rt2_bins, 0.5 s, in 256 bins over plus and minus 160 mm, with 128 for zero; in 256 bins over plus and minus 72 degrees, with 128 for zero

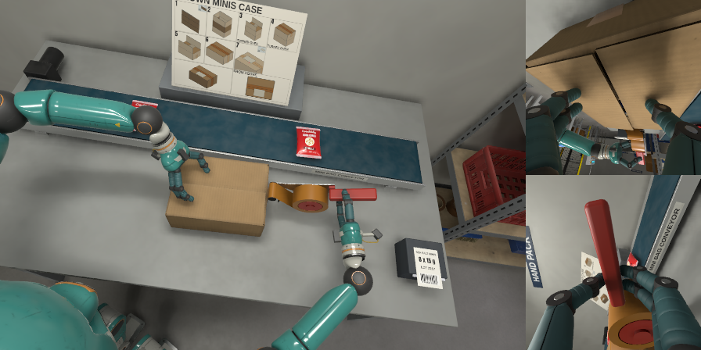R 748 -373 953, 84 55 -4, 9 -21 -97, 16, tips 0 -17 145, 12 15 145, -12 18 146. L 552 10 915, 1 -56 -83, 99 14 -8, 90, tips 0 54 145, 12 -53 146, -12 -52 147. Base. Camera 273 -286 1745, 44 16 -88, 53 -84 11

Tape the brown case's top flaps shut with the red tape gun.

0 120 146 174 102 114 131 253 128 128 128 128 128 128 128 128 128 128 128 128 128 128 128 62 128 128 128 128 128 128 128 128 128 128 128 128
